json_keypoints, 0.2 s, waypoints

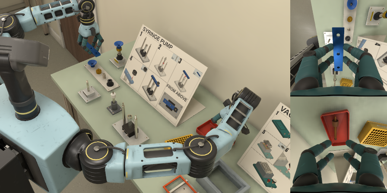R 589 -410 122, 19 32 -93, -89 46 -2, 32, tips 19 -24 131, 19 24 131, -19 21 130, -19 -20 130. L 558 231 241, 0 1 -100, 94 -33 0, 18, tips 19 16 130, 19 -18 131, -19 -17 131, -19 17 131. Base. Camera -255 -612 1069, 59 40 -70, 56 -83 0
{"right": {"points": [566.3, -447.9, 233.1, 611.8, -421.7, 122.1, 565.3, -397.6, 121.1], "thumb": [18.7, -24.1, 130.7], "index": [18.6, 24.4, 131.0], "middle": [-18.6, 20.7, 130.3], "ring": [-18.6, -20.5, 130.3]}, "left": {"points": [558.0, 230.2, 361.2, 575.9, 224.4, 241.2, 540.2, 237.1, 241.2], "thumb": [18.6, 16.2, 130.5], "index": [18.6, -17.9, 130.6], "middle": [-18.6, -17.4, 130.8], "ring": [-18.6, 16.7, 130.5]}, "base": [0.0, 0.0, 0.000]}

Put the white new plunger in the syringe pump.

{"right": {"points": [556.7, -392.0, 281.2, 599.7, -362.4, 170.0, 550.0, -346.3, 167.4], "thumb": [18.7, -24.9, 130.7], "index": [18.6, 24.4, 131.2], "middle": [-18.6, 23.3, 131.0], "ring": [-18.6, -23.3, 131.0]}, "left": {"points": [558.0, 230.3, 361.4, 569.0, 227.0, 241.4, 547.2, 234.8, 241.4], "thumb": [18.6, 0.4, 124.1], "index": [18.6, 7.0, 119.1], "middle": [-18.6, 7.9, 119.3], "ring": [-18.6, -6.5, 120.4]}, "base": [-0.1, 0.0, 0.000]}
